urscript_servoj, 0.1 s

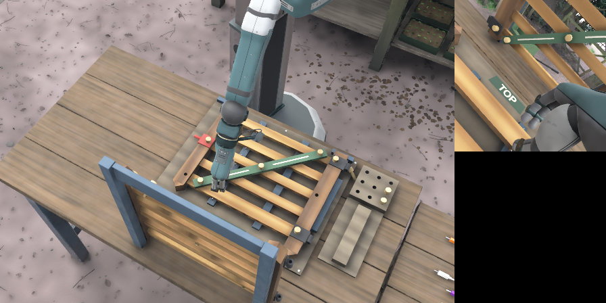R joints 68 65 76 1 0, 330 -634 89, 0 -1 -100, 37 -93 1, 26, tips 15 26 125, 24 68 126, 7 68 125. Torso joints 796. Base. Camera 846 -1114 1397, -38 37 -85, 70 72 0
servoj([1.1911, 1.1327, 1.3333, 0.0221, -0.0048])
rq_move(185)
set_thumb([0.015, 0.026, 0.125])
set_index([0.024, 0.068, 0.126])
set_middle([0.007, 0.068, 0.125])
set_torso([0.796])
set_base([0.000, 0.000, 0.0000])

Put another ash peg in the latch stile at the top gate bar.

servoj([1.1030, 1.0938, 1.4305, -0.0362, -0.0039])
rq_move(184)
set_base([0.000, 0.000, -0.0004])
